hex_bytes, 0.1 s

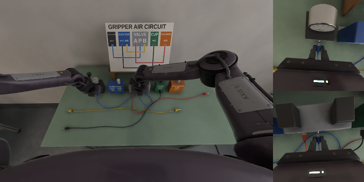R 23 653 430, 0 94 34, 100 0 1, 15. L -287 655 427, -1 94 34, 100 0 1, 16. Base. Head 0 56. Camera 708, 0 83 56, 100 0 0

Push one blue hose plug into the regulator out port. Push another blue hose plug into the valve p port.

8347FB814800800800FEE836803815800800800FEE800800800800800
